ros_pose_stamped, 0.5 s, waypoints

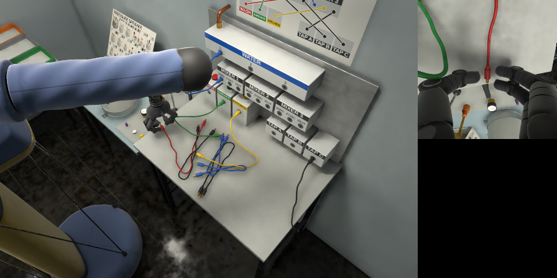R 630 -68 838, 1 8 -100, -98 20 0, 26, tips 0 -25 159, 15 24 160, -15 24 160. Base. Camera 255 -969 1961, 35 49 -80, 76 -64 -6
pose: {position: {x: 0.6303, y: -0.0681, z: 0.8376}, orientation: {x: -0.631, y: 0.775, z: 0.028, w: 0.032}}
gripper: {position: 0.0265}
thumb: {thumb_x: 0.0000, thumb_y: -0.0251, thumb_z: 0.1586}
index: {index_x: 0.0152, index_y: 0.0238, index_z: 0.1601}
middle: {middle_x: -0.0152, middle_y: 0.0239, middle_z: 0.1603}
base: {forward: 0.0000, left: 0.0000, turn_left: 0.000}

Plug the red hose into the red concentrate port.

pose: {position: {x: 0.6278, y: -0.0663, z: 0.7999}, orientation: {x: -0.625, y: 0.779, z: 0.026, w: 0.036}}
gripper: {position: 0.0263}
thumb: {thumb_x: 0.0000, thumb_y: -0.0250, thumb_z: 0.1587}
index: {index_x: 0.0152, index_y: 0.0237, index_z: 0.1601}
middle: {middle_x: -0.0152, middle_y: 0.0238, middle_z: 0.1603}
